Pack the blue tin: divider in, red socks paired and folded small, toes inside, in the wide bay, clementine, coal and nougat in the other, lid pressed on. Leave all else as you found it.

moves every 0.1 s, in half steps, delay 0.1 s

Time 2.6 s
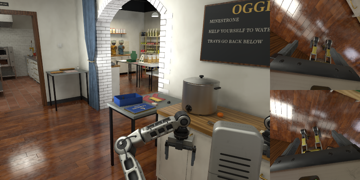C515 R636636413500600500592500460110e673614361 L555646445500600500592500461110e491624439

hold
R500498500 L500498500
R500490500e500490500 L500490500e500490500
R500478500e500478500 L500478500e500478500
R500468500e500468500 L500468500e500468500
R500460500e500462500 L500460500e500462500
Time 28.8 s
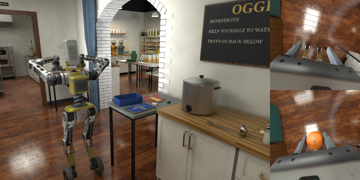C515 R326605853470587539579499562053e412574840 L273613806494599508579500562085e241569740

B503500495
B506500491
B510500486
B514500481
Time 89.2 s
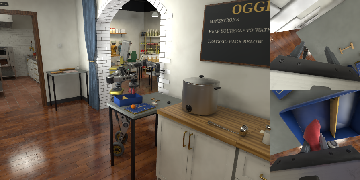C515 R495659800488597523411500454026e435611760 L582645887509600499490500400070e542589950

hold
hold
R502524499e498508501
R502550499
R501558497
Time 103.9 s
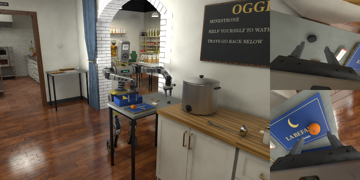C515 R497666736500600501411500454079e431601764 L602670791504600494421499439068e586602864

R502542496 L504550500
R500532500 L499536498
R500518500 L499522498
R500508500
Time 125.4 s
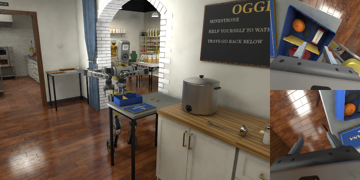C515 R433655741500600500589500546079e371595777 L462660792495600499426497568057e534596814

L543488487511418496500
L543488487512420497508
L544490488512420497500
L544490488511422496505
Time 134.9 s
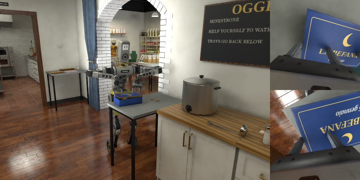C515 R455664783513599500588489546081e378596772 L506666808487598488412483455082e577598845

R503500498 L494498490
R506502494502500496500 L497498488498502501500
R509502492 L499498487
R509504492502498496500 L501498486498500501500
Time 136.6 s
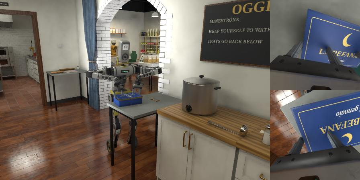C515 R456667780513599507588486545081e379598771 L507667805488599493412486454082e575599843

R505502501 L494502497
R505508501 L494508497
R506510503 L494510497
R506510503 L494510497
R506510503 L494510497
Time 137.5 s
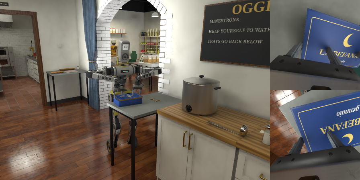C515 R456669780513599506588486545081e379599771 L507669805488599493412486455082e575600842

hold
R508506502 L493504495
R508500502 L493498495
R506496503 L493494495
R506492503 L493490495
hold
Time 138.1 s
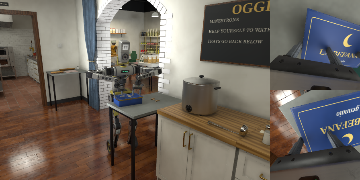C515 R456669779513599507588486545081e379599771 L507669805488599493412486454082e575600842

R506492503 L494492497
hold
hold
hold
R506498503
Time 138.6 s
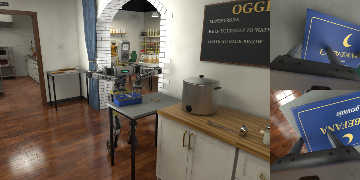C515 R456668779513599507588486545081e379599771 L507668805488599493412486454082e575599842

R506500503 L493500495
R506502503
L494500497
hold
R506498503
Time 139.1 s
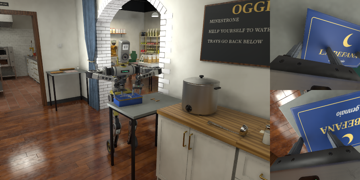C515 R456669779513599507588486545081e379599771 L507669805488599493412486455082e575600842

R500498500 L500496500
R495494499 L506492503
R491478496 L510476506e510482517
R488458495e482482513 L513458506
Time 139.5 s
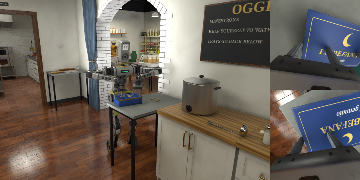C515 R456669779514599507588485545079e378599772 L507668805487599493412485455080e576600844

R483440491e480476517 L518440508
R479428487e471472522 L525426511
R472418484 L530416515
R467410482 L533412518
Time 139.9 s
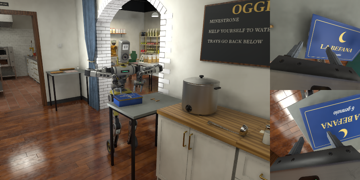C515 R452656777514599507588484545079e373594776 L511656807486599492412484455080e579592850

R465416483 L533418518
R469428486 L528432516
R478450490 L519452510
R487470494 L512470505
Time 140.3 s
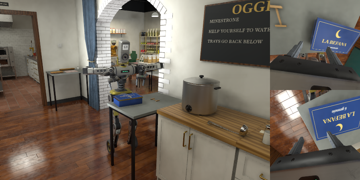C515 R445638774514599507588484545079e366591781 L518638811486599492412484455080e582586859

R494488497 L505486501
L502496499
hold
R500500500
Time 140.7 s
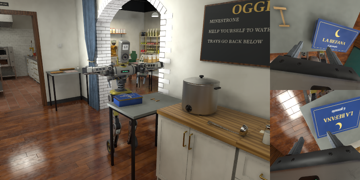C515 R443634773514599507588484545079e365591782 L520634811486599492412484455080e583585861

hold
hold
hold
hold
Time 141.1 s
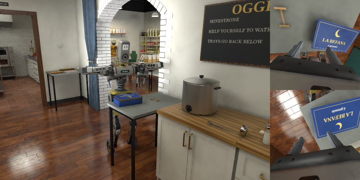C515 R443634773514599507588484545079e365591782 L520634811487599492412485455080e583585861

hold
hold
hold
hold
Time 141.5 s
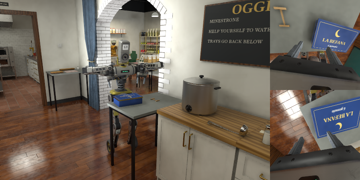C515 R443634773514599507588484545079e365591782 L520634811487599492412485455080e583585861

done
